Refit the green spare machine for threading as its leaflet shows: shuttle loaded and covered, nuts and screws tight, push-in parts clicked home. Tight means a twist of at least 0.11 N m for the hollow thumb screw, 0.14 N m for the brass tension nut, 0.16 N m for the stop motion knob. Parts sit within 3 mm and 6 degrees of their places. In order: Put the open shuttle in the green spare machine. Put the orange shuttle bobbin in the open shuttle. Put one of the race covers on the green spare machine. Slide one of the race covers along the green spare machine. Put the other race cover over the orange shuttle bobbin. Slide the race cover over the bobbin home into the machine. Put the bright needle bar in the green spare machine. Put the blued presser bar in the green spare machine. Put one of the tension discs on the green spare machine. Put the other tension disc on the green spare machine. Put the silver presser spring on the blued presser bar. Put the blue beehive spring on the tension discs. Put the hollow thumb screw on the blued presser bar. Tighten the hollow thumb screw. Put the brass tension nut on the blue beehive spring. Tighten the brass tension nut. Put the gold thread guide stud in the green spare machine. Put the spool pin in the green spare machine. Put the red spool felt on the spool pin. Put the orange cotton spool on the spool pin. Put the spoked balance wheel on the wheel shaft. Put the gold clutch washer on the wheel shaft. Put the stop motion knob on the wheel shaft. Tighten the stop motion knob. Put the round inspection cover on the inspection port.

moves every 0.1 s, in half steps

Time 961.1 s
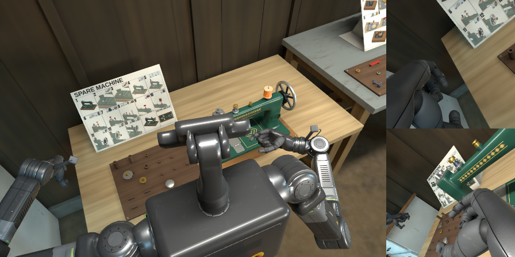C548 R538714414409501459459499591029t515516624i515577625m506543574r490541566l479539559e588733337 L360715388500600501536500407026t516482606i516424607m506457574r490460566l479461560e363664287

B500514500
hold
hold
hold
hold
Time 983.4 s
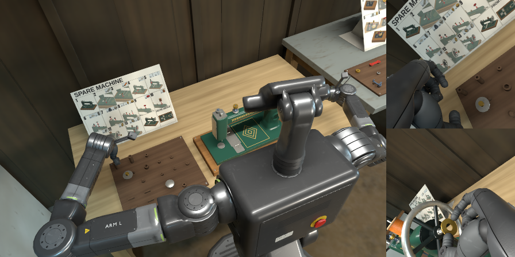C548 R588713482409500458458500591014t517527606i517566608m507545562r490543556l478541551e642716403 L405715410500600500536500407026t516482606i516424607m506457574r490460566l479461560e407664309

hold
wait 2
R496500498
R492500496
R490500495
R490500495
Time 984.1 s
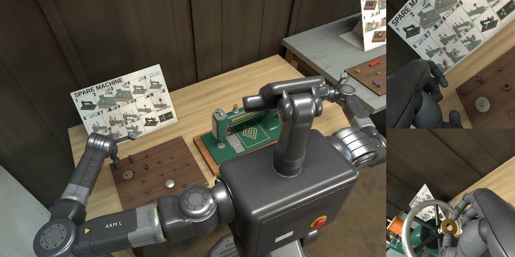C548 R587713481409500458458500591014t517527606i517566608m507545562r490543556l478541551e643716403 L405715410500600500536500407026t516482606i516424607m506457574r490460566l479461560e407664309

R490500497
R490500497
R492500496
R494500496
R494498496
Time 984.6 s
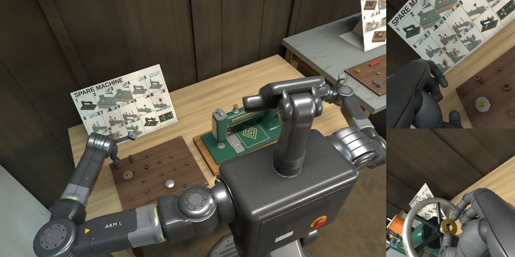C548 R584713480409500458458500591014t517527606i517566608m507545562r490543556l478541551e642717402 L405715410500600500536500407026t516482606i516424607m506457574r490460566l479461560e407664309

R494498496
R494500496
R492500498
R492498498
R494498496
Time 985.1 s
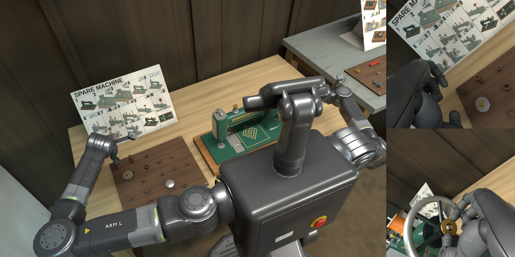C548 R583713480409500458458500591014t517527606i517566608m507545562r490543556l478541551e642718401 L405715410500600500536500407026t516482606i516424607m506457574r490460566l479461560e407664309

R494500496
R494500496
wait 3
R500498500
R498498500
R496498500
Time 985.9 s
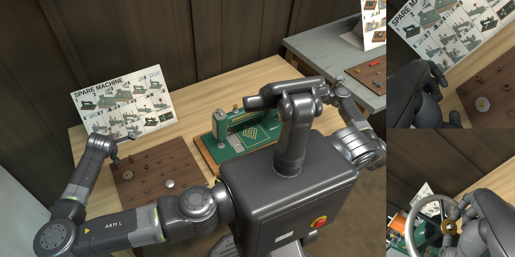C548 R581714479409500458458500591014t517527606i517566608m507545562r490543556l478541551e642718400 L405715410500600500536500407026t516482606i516424607m506457574r490460566l479461560e407664309

R496498498
hold
R498498498
R496498498
hold
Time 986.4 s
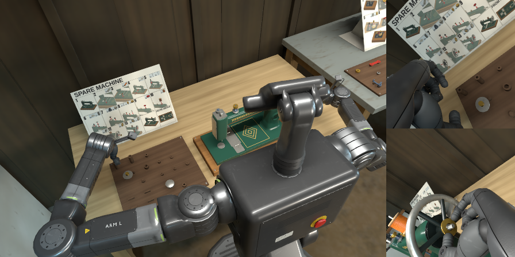C548 R581713479409500458458500591014t517527606i517566608m507545562r490543556l478541551e642718400 L405715410500600500536500407026t516482606i516424607m506457574r490460566l479461560e407664309

R496500498
hold
R496498498
hold
R500498500
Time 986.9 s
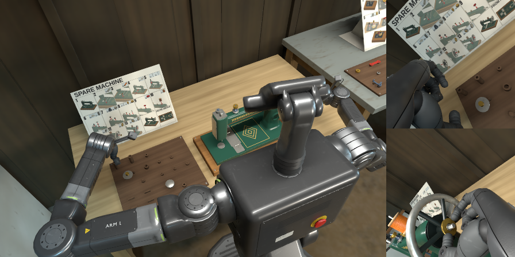C548 R580713479409500458458500591014t517527607i517566608m507545562r490543556l478541551e642718400 L405715410500600500536500407026t516482606i516424607m506457574r490460566l479461560e407664309

hold
hold
hold
hold
hold
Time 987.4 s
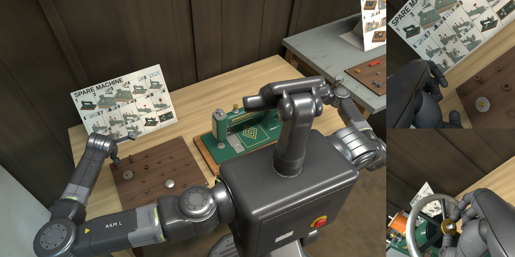C548 R580713479409500458458500591014t517527607i517566608m507545562r490543556l478541551e642718400 L405715410500600500536500407026t516482606i516424607m506457574r490460566l479461560e407664309

Rt500503499i501494498
Rt500501499i500497499
Rt500499500i500501500
hold
Rt500498500i500502500
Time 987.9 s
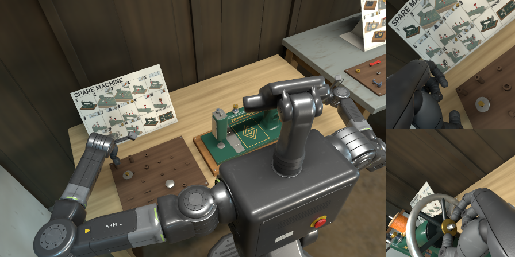C548 R580713479409500458458500591015t517526607i517566608m507545562r490543556l478541551e642718400 L405715410500600500536500407026t516482606i516424607m506457574r490460566l479461560e407664309

Rt500497500i500503500m500500501
Rt499494501i499506500m500499503r500498502l500499502
Rt499493501i499508500m500498507r500497504l500499503
Rt499495500m500498508r500498507l501498506
Rt500498499m500499507l500500504
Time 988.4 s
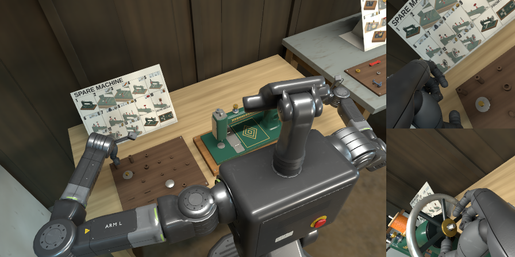C548 R580713478409500458458500591026t516518607i516575608m507543570r490540561l479540555e642718400 L405715410500600500536500407026t516482606i516424607m506457574r490460566l479461560e407664309

Rm500500505r500500503l500500502
Rr500500502l500500502
Rr500500502
R502498500r500500502
R506500502r500500502l500500502
R508500504
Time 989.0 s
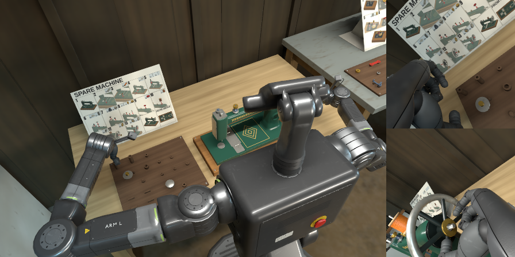C548 R581713479409500458458500591026t516518606i516575608m507543574r490540565l478540558e642718400 L405715410500600500536500407026t516482606i516424607m506457574r490460566l479461560e407664309

R508498506
R510498505t500497501i500503500l501499501
R514498505
R521498509
R529498510
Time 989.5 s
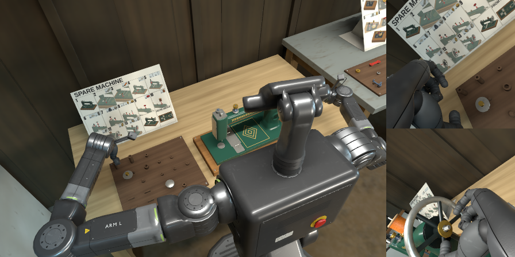C548 R584713480409500458458500591030t516516607i516578608m507543574r490540566l479539560e642717401 L405715410500600500536500407026t516482606i516424607m506457574r490460566l479461560e407664309

R534498506
R540498500
R539500486
R537500472
R530500462500500500500
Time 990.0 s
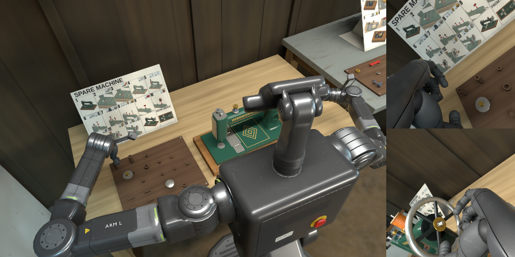C548 R594713478409500458458500591030t516515607i516578608m507543574r490540566l479539560e645715399 L405715410500600500536500407026t516482606i516424607m506457574r490460566l479461560e407664309

R522500463
R514500467
R511498475
R507496486
R504498494
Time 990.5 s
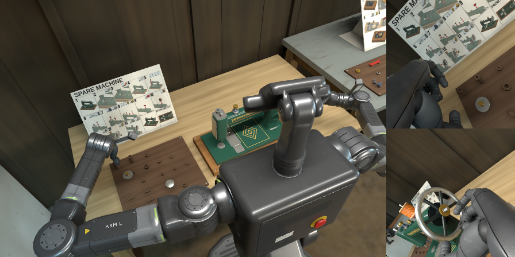C548 R598713471409500458458500591030t516515607i516578608m507543574r490540566l479539560e649716392 L405715410500600500536500407026t516482606i516424607m506457574r490460566l479461560e407664309

hold
hold
R500498498t499499501i499501501
R501498490i499502502e509496487
R503500478t499499501e513496475
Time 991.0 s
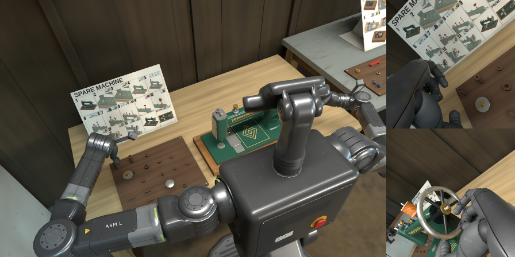C548 R598713469409500458458500591032t515515608i515580609m507543574r490540566l479539560e650715391 L405715410500600500536500407026t516482606i516424607m506457574r490460566l479461560e407664309

R504500462
R505500448
R502500436
R498500428
R488500429
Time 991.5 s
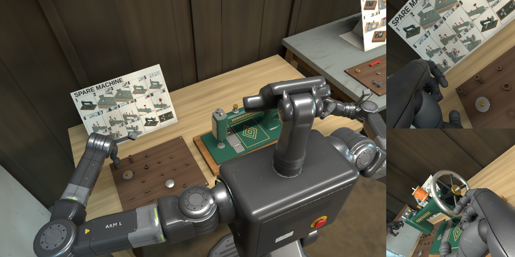C548 R599713456409500458458500591032t515514609i515580610m507543574r490540566l479539560e653716377 L405715410500600500536500407026t516482606i516424607m506457574r490460566l479461560e407664309

R474500433
R457500440e497506440
R443500447e493504448
R435500451e490508457
R432500458e488510463
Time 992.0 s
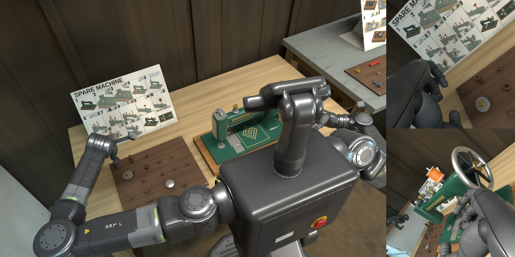C548 R588713440409500458458500591032t515514609i515580610m507543574r490540566l479539560e651718362 L405715410500600501536500407026t516482606i516424607m506457574r490460566l479461560e407664309

R428502464504498498500
R426500470508496494500
R424502472515492487500
R422502474519488483500
R423502476523488481500
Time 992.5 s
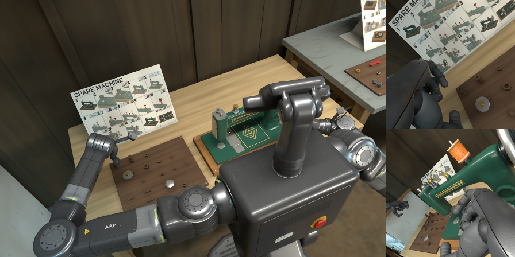C548 R566715430413514453452494587032t515514609i515580610m507543574r490540566l479539560e650720360 L405715410500600501536500407026t516482606i516424607m506457574r490460566l479461560e407664309

R425504478523488481500
R425506482523488481500
R425506486521488481500e507492560
R427508490521488481500e504492568
R425510488523488481500e496494572
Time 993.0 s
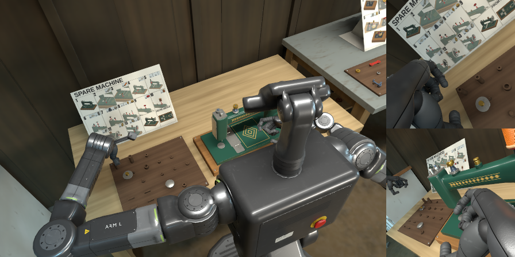C548 R547718425423538449440486579032t515514609i515580610m507543574r490540566l479539560e651719374 L405715410500600500536500407026t516482606i516424607m506457574r490460566l479461560e407664309

R423510486523488483500
R425510484523488483500 Lt500498500i500503500
R425512482521488483500 L500504502t500496500i500505500
R423516484521490481500 L500508502i501505500
R423518484521490481500 L500514504t501497500i501505500
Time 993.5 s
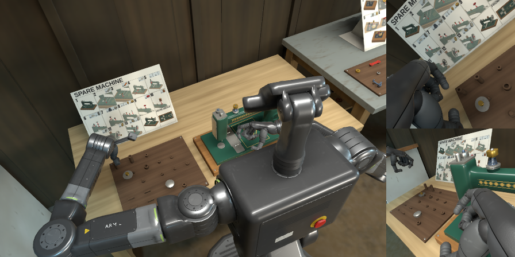C548 R527722421436559450430482569032t515514609i515580610m507543574r490540566l479539560e643722391 L405716410500600500536500407021t516479606i517429607m506457574r490460566l479461560e407664309

R421514484523488481500 L498516506t501498500
R425514484523488483500 L498522506
R427514482521490483500 L498526506t500497500
R427516480521490483500 L500528506t500499500i500502500
R423516480523488483500 L498528506i499500500
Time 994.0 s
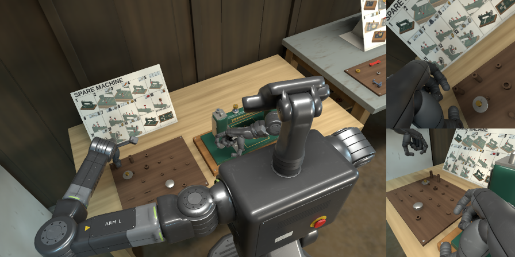C548 R508727416452577458420481557032t515514609i515580610m507543574r490540566l479539560e621730404 L404723412500600500536500407016t517475606i517432607m506457574r490460566l479461560e407665311

R425516482523488483500 L498526508t500499500i500502500
R425518482521488483500 L500528508t500499500i500499500
R427520484521488483500 L502528506
R429522484521488483500 L502528504
R429524482521490483500 L502528504500498500500
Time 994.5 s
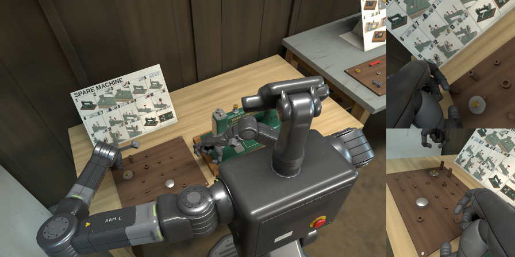C548 R489733412470590470411485544032t515514609i515580610m507543574r490540566l479539560e597732412 L404731413500600500536500407015t517474606i517431607m506457574r490460566l479461560e406666313

R429524480519490485500 L502528506
R429524478519490485500 L500528506
R427524478519488485500 L498528506
R427526480519488485500 L498526506
R429526482519490485500 L500526506
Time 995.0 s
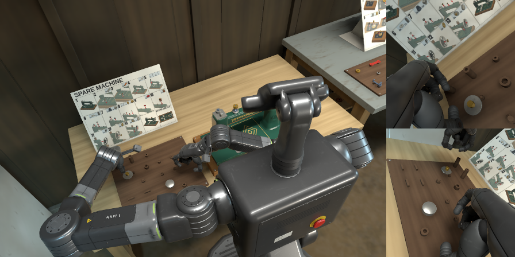C548 R472740407484597482406491534032t515514609i515580610m507543574r490540566l479539560e574728415 L403738415501600500537500407015t517474606i517431607m506457574r490460566l479461560e406668316

R431526480519490485500e418466509 L502526506
R431524480519490487500e423450522 L502526506
R439522483517492489500e431444524 L500524504
R451518485516492491500e441450517 L500520504
R465514488512494493500e454462509 L502514504
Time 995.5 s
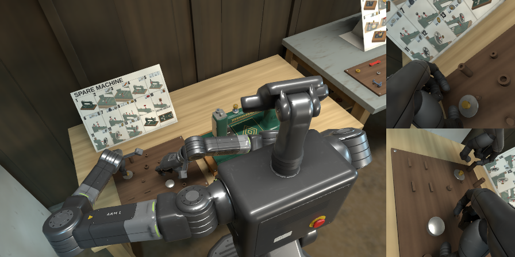C548 R455747403497600497403498525032t515514609i515580610m507543574r490540566l479539560e555717418 L403745416501600500537500407015t517474606i517431607m506457574r490460566l479461560e406670319

R475508491508496496500e464474502 L504508502
R488502495e480486499 L502502500
hold
R502498500500500500500
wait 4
L504496500
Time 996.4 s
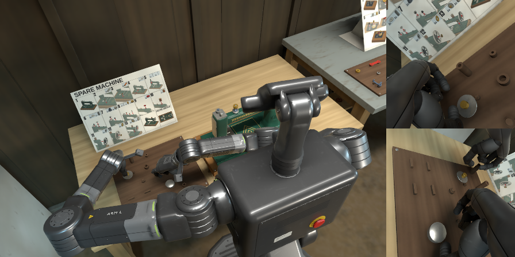C548 R452749402500600501403500523032t515514609i515580610m507543574r490540566l479539560e551713419 L403747416500600500537500407015t517474606i517431607m506457574r490460566l479461560e406671320

R504498500 L504496498
hold
L502496498
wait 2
R502500498
R502504498
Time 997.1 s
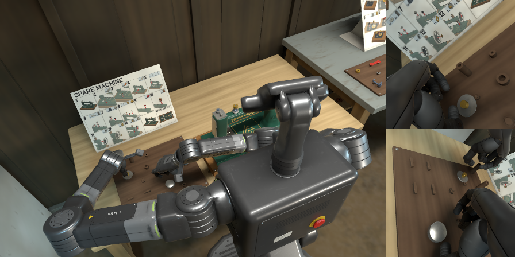C548 R452749402500600501403500523032t515514609i515580610m507543574r490540566l479539560e551713419 L403746416500600500537500407015t517474606i517431607m506457574r490460566l479461560e406671319

R502508498e498496502
R502510500e498494506
R502510500e498494506
R502510500e498496502
R502510500e498496502
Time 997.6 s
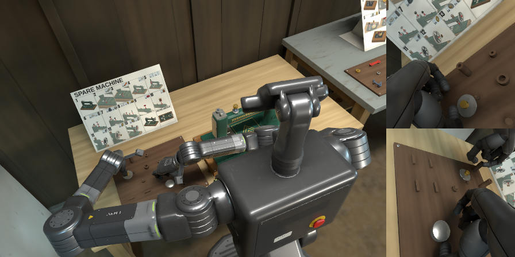C548 R452752402500600501403500523032t515514609i515580610m507543574r490540566l479539560e551712420 L403746416500600500537500407015t517474606i517431607m506457574r490460566l479461560e406671319

R502510500e498496502
R502510500e498498502
R502510500e498496500
R502510500e498496502
R502510500e498496502
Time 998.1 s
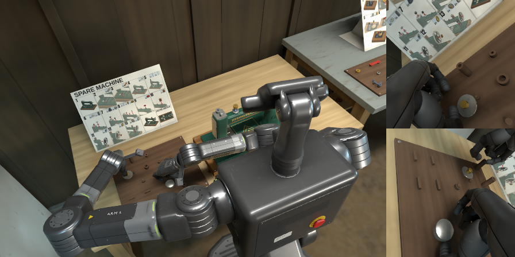C548 R452755402500600501403500523032t515514609i515580610m507543574r490540566l479539560e551712421 L403746416500600500537500407015t517474606i517431607m506457574r490460566l479461560e406671319

R502510500e498498502
R502510500e498496500
R502510500e498496500
R502508500e498496500
R502506500
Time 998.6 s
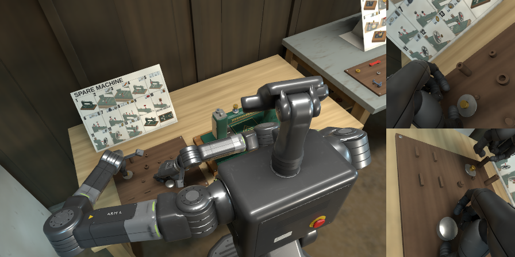C548 R452758402500600501403500523032t515514609i515580610m507543574r490540566l479539560e551711421 L403746416500600500537500407015t517474606i517431607m506457574r490460566l479461560e406671319

R502504500
R502504500
R502502500
R502502498
hold
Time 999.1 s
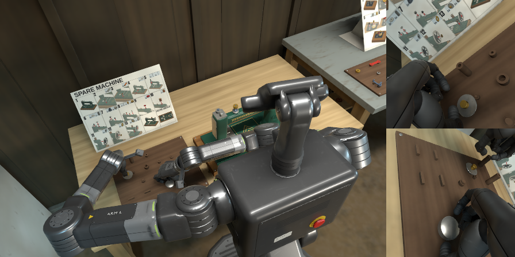C548 R452759402500600501403500523032t515514609i515580610m507543574r490540566l479539560e551711421 L403746416500600500537500407015t517474606i517431607m506457574r490460566l479461560e406671319

R502502498
R502502498
R502504500
R502502500
R502502500
